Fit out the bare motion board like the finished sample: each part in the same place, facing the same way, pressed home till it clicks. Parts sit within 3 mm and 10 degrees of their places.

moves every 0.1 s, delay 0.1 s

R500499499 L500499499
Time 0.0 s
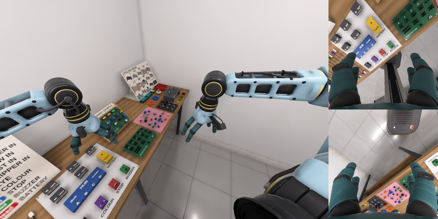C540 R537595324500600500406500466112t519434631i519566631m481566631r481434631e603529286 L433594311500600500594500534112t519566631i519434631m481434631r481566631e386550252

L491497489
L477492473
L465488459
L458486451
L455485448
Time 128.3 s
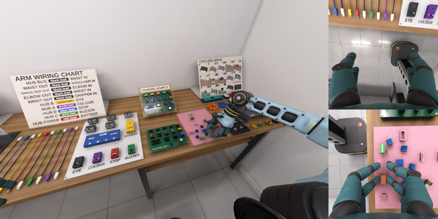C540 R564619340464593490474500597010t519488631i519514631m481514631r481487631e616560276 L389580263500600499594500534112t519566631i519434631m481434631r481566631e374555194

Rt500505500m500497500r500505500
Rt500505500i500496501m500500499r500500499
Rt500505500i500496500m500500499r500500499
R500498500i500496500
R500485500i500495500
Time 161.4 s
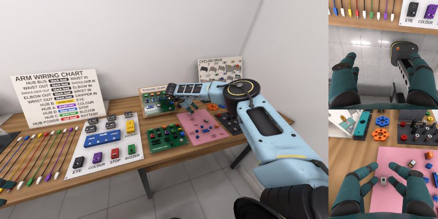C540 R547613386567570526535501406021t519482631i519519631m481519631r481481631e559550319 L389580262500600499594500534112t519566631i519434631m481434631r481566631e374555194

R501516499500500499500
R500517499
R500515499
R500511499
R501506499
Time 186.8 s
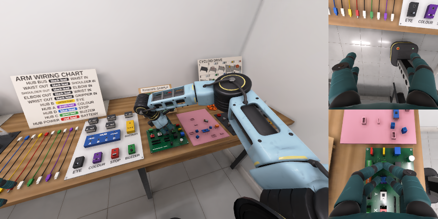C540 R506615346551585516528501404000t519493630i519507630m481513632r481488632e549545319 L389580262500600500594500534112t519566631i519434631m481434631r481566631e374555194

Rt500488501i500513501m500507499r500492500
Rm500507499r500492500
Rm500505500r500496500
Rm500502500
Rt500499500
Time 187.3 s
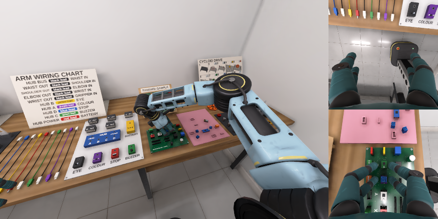C540 R506615346551585516528501404023t519480631i519520631m481520631r481480631e549545318 L390580262500600499594500534112t519566631i519434631m481434631r481566631e374555194

R501493500
R501481500
R512474500501500499500
R531475502501500497500
R550482504502500494500
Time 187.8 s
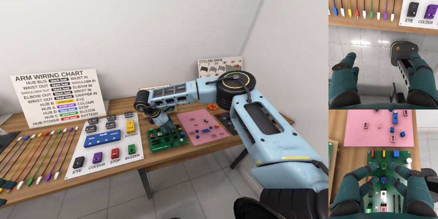C540 R510608346552584516528501404024t519480631i519520631m481520631r481480631e553542318 L390580262500600499594500534112t519566631i519434631m481434631r481566631e375555194

R563488505502501492500
R568493506502501491500
R569496506502501491500
R570499505502501490500
R570501505502501490500e544500486
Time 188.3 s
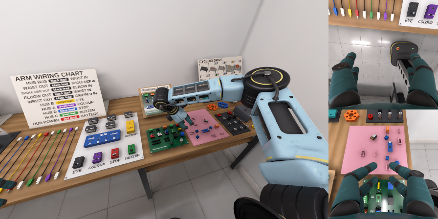C540 R535605348560578518528501404024t519480631i519520631m481520631r481480631e571540314 L389580262500600499594500534112t519566631i519434631m481434631r481566631e374555194

R569504505502501491500e543501484
R567506505502501492500
R556511504502500493500
R537519502
R519521500501500496500
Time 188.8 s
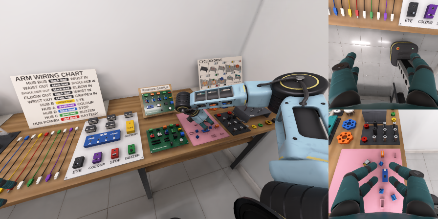C540 R559608350568571520527501404024t519480631i519520631m481520631r481480631e586542308 L389580262500600500594500534112t519566631i519434631m481434631r481566631e374555194

R507516500
hold
hold
hold
hold
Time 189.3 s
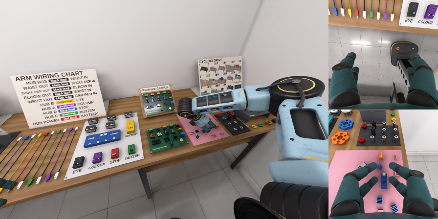C540 R561612350569569520527501404024t519480631i519520631m481520631r481480631e586543309 L389580262500600499594500534112t519566631i519434631m481434631r481566631e374555194

hold
R501505499
R501510498500501501500
R501515498
R501517498
R501515499
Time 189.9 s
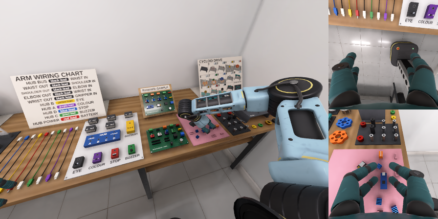C540 R561616350569569519526501404024t519480631i519520631m481520631r481480631e585545310 L389580262500600499594500534112t519566631i519434631m481434631r481566631e374555194

R501511499500500500500
hold
R500503499
hold
hold
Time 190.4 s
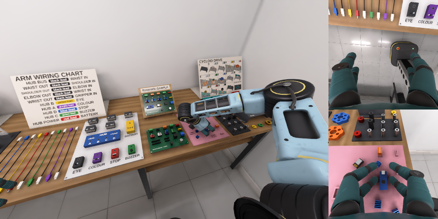C540 R561619350569569519526500404024t519480631i519520631m481520631r481480631e584546310 L389580262500600499594500534112t519566631i519434631m481434631r481566631e374555194

hold
Rt500505500i500495500m500495500r500505500
R501501499
Rt500505500i500495500
Rt500505500i500495500m500495500r500505500
Rt500505500i500495500m500495500r500505500
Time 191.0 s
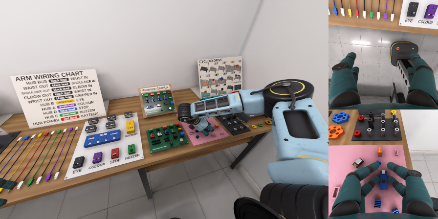C540 R561619350569569519526500404012t519486631i519514631m481517631r481485631e584546311 L389580263500600500594500534112t519566631i519434631m481434631r481566631e374555194

Rt500505500i500495500m500495500r500505500
Rt500505500i500495500m500499500r500499500
Rt500505500i500495500r500499499
Rt500505500i500495500
Rt500505500i500495500m500499499
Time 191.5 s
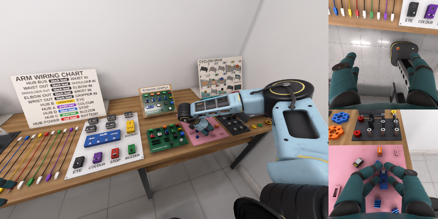C540 R561619350569570519526500404000t519493631i519508631m481517632r481484631e584546311 L389580263500600499594500534112t519566631i519434631m481434631r481566631e374555194

R501501500t500502499i500497498m500494498r500506498
R501500500t500504497i500492496m500489496r500511497
R501498500t500501498i500496497m500493498r500506498
R501496500i500497498m500493498r500505499
R501492500
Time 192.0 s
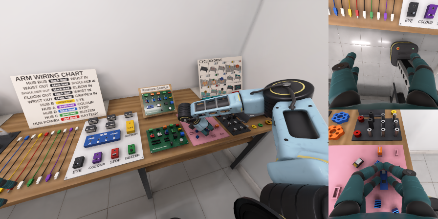C540 R561619350569570519526500404000t519493630i519507630m481516631r481486631e584546310 L389580262500600499594500534112t519566631i519434631m481434631r481566631e374555194

R500487499500499501500
R501476499499493503500
R500467499498485506500
R491467497496476509500
R480473495494468511500
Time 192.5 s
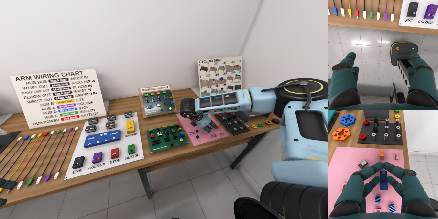C540 R559609350560575529543500410000t519493630i519507630m481516631r481486631e591543305 L389580262500600499594500534112t519566631i519434631m481434631r481566631e374555194

R469483493492462511500
R464491493492458510500
R461495492492455508500
R461497491493454506500e517515488
R461497491494453504500e514515490
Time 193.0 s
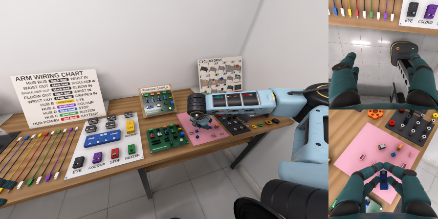C540 R544606347528584546586500449000t519493630i519507630m481516631r481486631e599545299 L389580263500600499594500534112t519566631i519434631m481434631r481566631e374555194

R462497491496453503500e512512490
R462498491497452502500e509507491
R461498490498451501500
R462499490499451501500
R462499489500451501500
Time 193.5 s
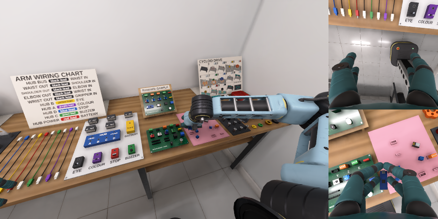C540 R527605344494587550599499512000t519493630i519507630m481516631r481486631e603548296 L389580263500600499594500534112t519566631i519434631m481434631r481566631e374555194

R462500488500451501500
R462500488500451501500
R462501487501451502500
R462501487501451503500e496498504
R463501486502452504500e494497506
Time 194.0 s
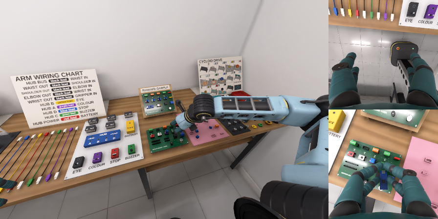C540 R511605339464586535570500572000t519493630i519507630m481516631r481486631e603549296 L389580263500600499594500534112t519566631i519434631m481434631r481566631e374555194

R463501486503452505500e491497509
R463502486503453507500e488500512
R462502486503454510500e484501515
R461502486502455512500
R462503486501457514500
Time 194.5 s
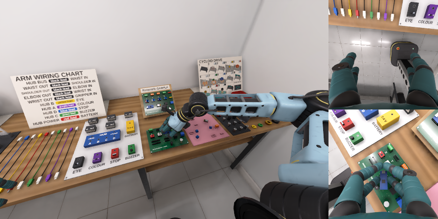C540 R495606333441581507513500599000t519493630i519507630m481516631r481486631e599548301 L389580263500600499594500534112t519566631i519434631m481434631r481566631e374555194

R467509488500461515500
R475517491499467515500
R485522494498476512500
R493523497498485509500
R498517498
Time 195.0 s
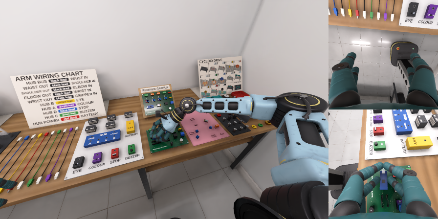C540 R487612330432571483476501597000t519493630i519507630m481516631r481486631e592555307 L389580262500600499594500534112t519566631i519434631m481434631r481566631e374555194

hold
hold
hold
hold
hold
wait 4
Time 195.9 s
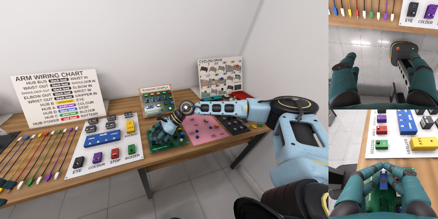C540 R487614330431569481474500597000t519493630i519507630m481516631r481486631e591557307 L389580262500600499594500534112t519566631i519434631m481434631r481566631e374555194

R499501498502500497500
R498502498503500495500
R498505498
R499508498
R500507499501500499500
hold
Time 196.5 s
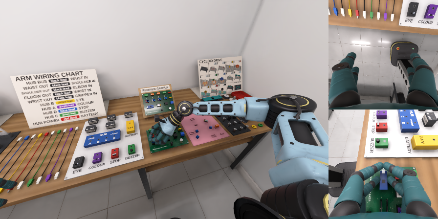C540 R486616330434573483474499597000t519493630i519507630m481516631r481486631e590556308 L389580262500600499594500534112t519566631i519434631m481434631r481566631e374555194

hold
hold
hold
hold
hold
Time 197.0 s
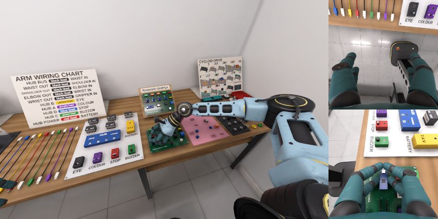C540 R486617330434573483474499597000t519493630i519507630m481516631r481486631e590556308 L389580263500600499594500534112t519566631i519434631m481434631r481566631e374555194

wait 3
R501498499
R501496499
R501494500
R500494500
R500495499
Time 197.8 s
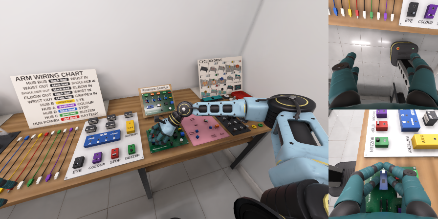C540 R486616330434573483474499597000t519493630i519507630m481516631r481486631e590556308 L389580262500600499594500534112t519566631i519434631m481434631r481566631e374555194

hold
hold
hold
hold
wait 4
R503499500499499509500
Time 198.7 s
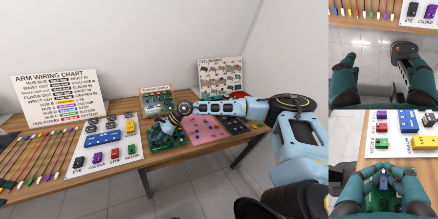C540 R486615330434573483474499597000t519493630i519507630m481516631r481486631e590556308 L389580262500600499594500534112t519566631i519434631m481434631r481566631e374555194

R505498500499498516500
R506498501499498516500
hold
R502500500
hold
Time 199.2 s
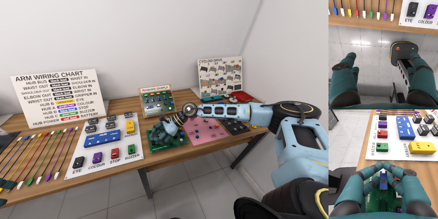C540 R487614330424562481472496596000t519493630i519507630m481516631r481486631e594560305 L389580262500600499594500534112t519566631i519434631m481434631r481566631e374555194

hold
hold
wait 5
R499500499499501495500
R498502499497501490500e489489509
R498505499497501490500
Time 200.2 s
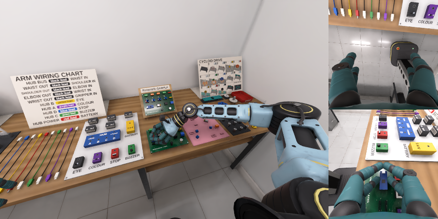C540 R487615330425563481473497596000t519493630i519507630m481516631r481486631e593559306 L389580262500600499594500534112t519566631i519434631m481434631r481566631e374555194

R499508499
hold
hold
hold
hold
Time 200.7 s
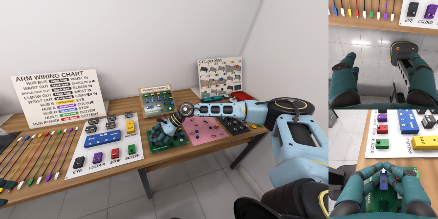C540 R487617330430568479473501596000t519493630i519507630m481516631r481486631e591558308 L389581262500600499594500534112t519566631i519434631m481434631r481566631e374555194

hold
hold
Rr500505498
Rt500498500i500501500m500497499r500503499
Rt500492501i500508501m500501500r500498500
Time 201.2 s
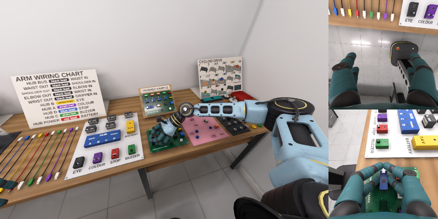C540 R487617330430568480473501596000t519493630i519507630m481516631r481486631e591558308 L389581262500600499594500534112t519566631i519434631m481434631r481566631e374555194

Rt500488501i500512501m500504500r500495500
Rt500489501i500512501r500494500
Rm500503500
Rt500497500i500504500r500498500
hold
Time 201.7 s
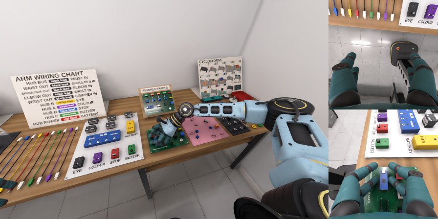C540 R487617330430568479473501596023t519480631i519520631m481520631r481480631e591558308 L389580262500600499594500534112t519566631i519434631m481434631r481566631e374555194

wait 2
R500499500
R500496500
R501491500
R501479500500501500500
R505469501500502500500
R522469510501506500500
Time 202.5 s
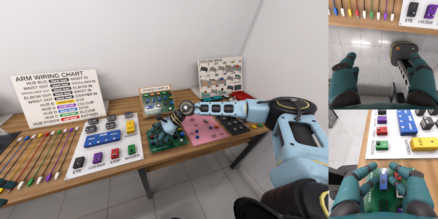C540 R487612330430568480474501597024t519480631i519520631m481520631r481480631e592557307 L389580262500600499594500534112t519566631i519434631m481434631r481566631e374555194

R541475520501509500500
R557484528500512500500
R564490533500514500500
R567493534500517500500
R568496534500518499500
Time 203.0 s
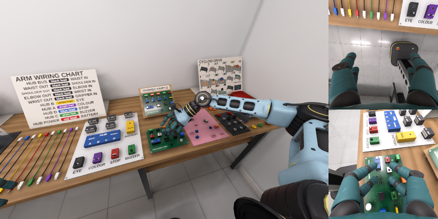C540 R507605341427568492490501600024t519480631i519520631m481520631r481480631e604557295 L389580262500600499594500534112t519566631i519434631m481434631r481566631e374555194

R568497534500519499500
R568499534501519499500
R568501534501519499500
R568502534500519499500
R569503535500519499500
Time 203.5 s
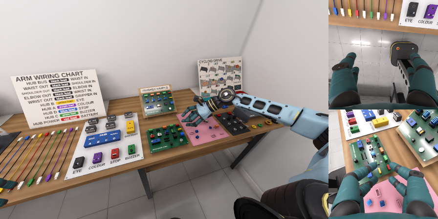C540 R537605356429569513519500598024t519480631i519520631m481520631r481480631e612558283 L389580263500600499594500534112t519566631i519434631m481434631r481566631e374555194

R569504535500518499500
R568505534501516499500
R564507532501514499500
R548515524501511499500
R530523514500508499500
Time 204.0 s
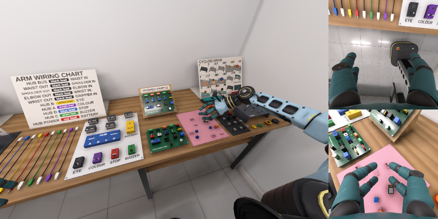C540 R559607368432569526536500593024t519480631i519520631m481520631r481480631e614559279 L389580263500600499594500534112t519566631i519434631m481434631r481566631e374555194

R514520506
R506513502
hold
hold
hold
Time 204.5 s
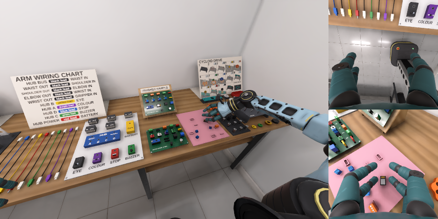C540 R563613370434569529540500592024t519480631i519520631m481520631r481480631e614559280 L389580263500600499594500534112t519566631i519434631m481434631r481566631e374555194

hold
hold
hold
R499499499
hold
R499498499
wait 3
R500505498
R500511498500499500500
